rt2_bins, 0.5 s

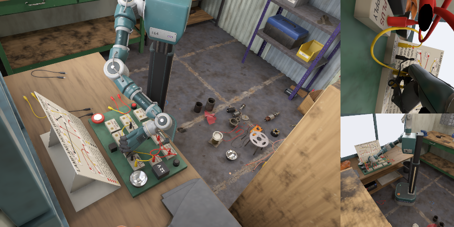R 590 -36 837, -13 -81 -57, 99 -16 0, 0, tips 18 35 105, 19 56 108, 6 45 63, -10 43 56, -22 42 51. Base. Camera 1211 182 1791, -67 -3 -74, -19 97 14

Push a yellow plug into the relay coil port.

0 128 128 127 128 128 128 231 126 112 135 124 147 135 128 127 136 128 126 136 128 126 132 128 128 128
